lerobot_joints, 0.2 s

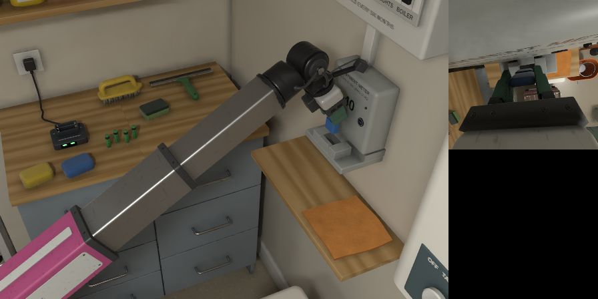R joints -7 116 200 226 -3 -87 7, 893 104 1185, 50 0 -87, -1 -100 0, 39. Camera 279 -674 1888, 30 70 -65, 92 -39 0
{"j1.pos": -6.9, "j2.pos": 116.1, "j3.pos": 200.5, "j4.pos": 226.0, "j5.pos": -3.5, "j6.pos": -86.5, "j7.pos": 6.6, "grip.pos": 42}

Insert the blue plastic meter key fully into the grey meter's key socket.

{"j1.pos": -6.6, "j2.pos": 115.3, "j3.pos": 198.8, "j4.pos": 224.3, "j5.pos": -3.4, "j6.pos": -85.6, "j7.pos": 6.4, "grip.pos": 35}
